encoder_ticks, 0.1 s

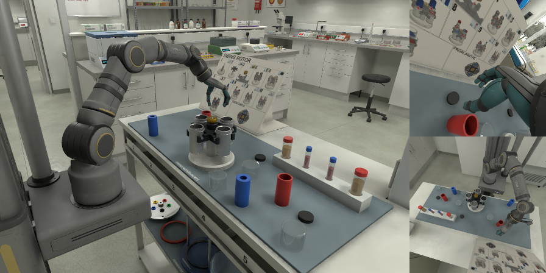R joints -33 36 -12 67 -27 60 68, 596 165 109, -1 0 -100, 84 -55 -1, 47, tips 13 10 105, 18 69 106, 3 70 105. Torso joints 501. Base. Camera -64 -711 462, 51 75 -42, 83 -56 1
1671,2460,1910,2812,1739,2726,2821,47,13,10,105,18,69,106,3,70,105,501,0,0,2048

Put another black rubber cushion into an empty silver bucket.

1659,2502,1897,2828,1727,2680,2879,48,13,9,105,18,70,106,3,70,105,501,0,0,2048
